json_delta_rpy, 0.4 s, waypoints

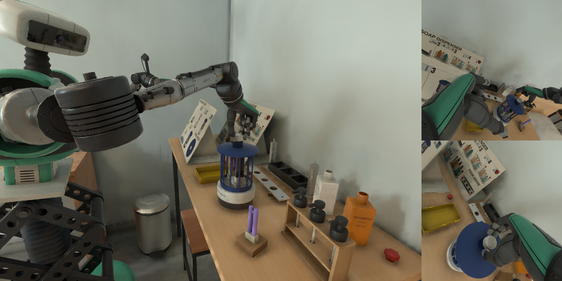R 584 -259 237, -1 0 -100, 94 35 -1, 34, tips 16 22 124, 23 71 125, 6 72 125, -10 41 59, -22 40 53. L 487 51 351, 5 -93 -36, -100 -5 -2, 72, tips 15 12 123, 15 -106 124, 6 -44 74, -10 -40 67, -21 -39 60. Camera 210 -812 442, 42 85 -31, 90 -44 0

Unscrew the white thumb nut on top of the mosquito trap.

{"right": {"position": {"x": 0.3, "y": -0.1, "z": 1.6}, "rotation": {"roll": -0.4, "pitch": -0.6, "yaw": -53.3}, "grip": 0.38, "thumb": {"thumb_x": -0.8, "thumb_y": -0.7, "thumb_z": 0.0}, "index": {"index_x": 0.0, "index_y": 1.4, "index_z": 1.0}, "ring": {"ring_x": 0.0, "ring_y": 0.0, "ring_z": 5.1}, "little": {"little_x": 0.9, "little_y": 0.0, "little_z": 3.5}}, "left": {"position": {"x": -0.2, "y": -0.2, "z": 0.2}, "thumb": {"thumb_x": -0.1, "thumb_y": -0.3, "thumb_z": 0.1}, "index": {"index_x": -0.1, "index_y": -0.1, "index_z": 0.2}, "middle": {"middle_x": 0.0, "middle_y": 0.2, "middle_z": 0.5}, "ring": {"ring_x": -0.1, "ring_y": 0.0, "ring_z": -0.3}, "little": {"little_x": -0.3, "little_y": 0.1, "little_z": 0.5}}}
